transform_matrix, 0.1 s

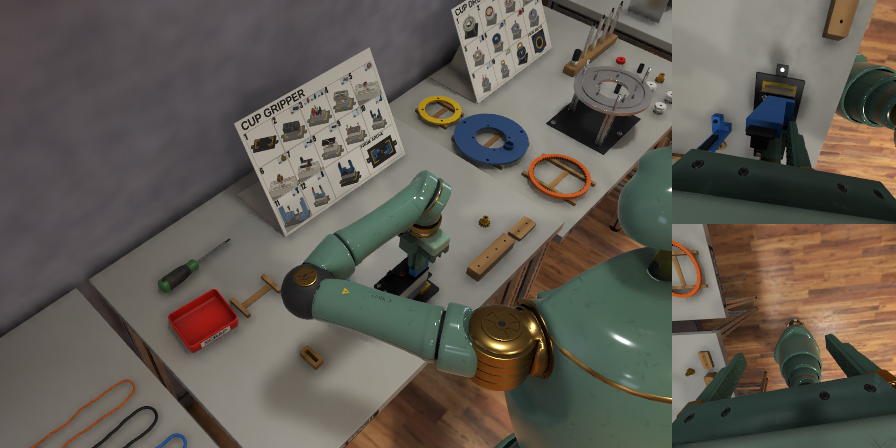R 330 -360 233, -1 0 -100, -77 -64 0, 110. L 397 235 124, 0 0 -100, -89 -45 0, 8. Base. Camera -325 598 1184, 62 -17 -76, -26 -97 0
right matrix: 0.644 -0.765 -0.006 0.330 -0.765 -0.644 0.002 -0.360 -0.005 0.003 -1.000 0.233; gripper: 0.110
left matrix: 0.453 -0.891 -0.003 0.397 -0.891 -0.453 -0.001 0.235 0.000 0.003 -1.000 0.124; gripper: 0.008
base: 0.000 0.000 0.000

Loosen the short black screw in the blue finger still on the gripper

left matrix: 0.789 -0.614 -0.002 0.397 -0.614 -0.789 -0.002 0.234 0.000 0.003 -1.000 0.123; gripper: 0.000
